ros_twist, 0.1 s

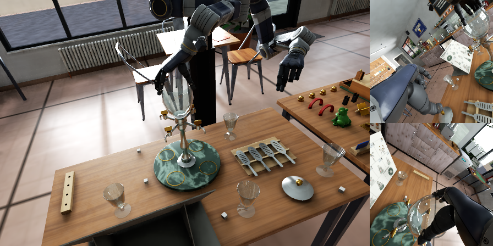R 435 -281 393, 0 0 -100, -23 -97 0, 96, tips 13 -14 122, 22 107 124, 4 105 125, -12 102 122, -28 101 104. L 501 98 331, 32 -38 -86, -56 66 -50, 48, tips 15 -4 124, 15 -89 125, 6 -43 74, -10 -40 66, -21 -39 59. Base. Camera 1110 -420 765, -78 18 -61, 30 95 -10

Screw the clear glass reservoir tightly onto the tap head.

right_twist: {linear: {x: 0.000, y: 0.000, z: 0.000}, angular: {x: 0.00, y: -0.01, z: -0.71}}
right_gripper: {position: 0.089}
right_thumb: {thumb_x: 0.000, thumb_y: 0.000, thumb_z: 0.000}
right_index: {index_x: 0.000, index_y: 0.000, index_z: 0.000}
right_middle: {middle_x: 0.000, middle_y: 0.000, middle_z: 0.000}
right_ring: {ring_x: 0.000, ring_y: 0.000, ring_z: 0.000}
right_little: {little_x: 0.000, little_y: 0.000, little_z: 0.000}
left_twist: {linear: {x: 0.000, y: 0.000, z: 0.000}, angular: {x: 0.00, y: 0.00, z: 0.00}}
left_gripper: {position: 0.047}
left_thumb: {thumb_x: 0.000, thumb_y: 0.000, thumb_z: 0.000}
left_index: {index_x: 0.000, index_y: 0.000, index_z: 0.000}
left_middle: {middle_x: 0.000, middle_y: 0.000, middle_z: 0.000}
left_ring: {ring_x: 0.000, ring_y: 0.000, ring_z: 0.000}
left_little: {little_x: 0.000, little_y: 0.000, little_z: 0.000}
cmd_vel: {linear: {x: 0.000, y: 0.000}, angular: {z: 0.00}}
